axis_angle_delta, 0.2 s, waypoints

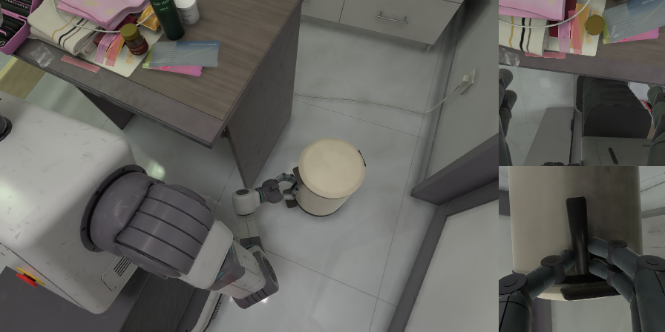R 486 -363 318, 67 -60 -42, 67 74 0, 10, tips 0 -14 145, 12 13 146, -12 13 146. L 500 191 1103, 0 0 -100, 0 -100 0, 126, tips 0 75 145, 12 -74 147, -12 -74 147. Camera 138 -417 1402, 30 22 -93, 39 -92 -9

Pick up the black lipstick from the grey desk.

right position: 0.0 -0.1 0.9; rotation: -0.97 -0.21 0.10 0.1; gripper: 0.0; thumb: 0.0 1.3 -0.6; index: 0.0 -1.1 -0.4; middle: 0.0 -0.9 -0.3
left position: 0.0 0.0 0.0; rotation: 0.17 -0.98 0.06 0.1
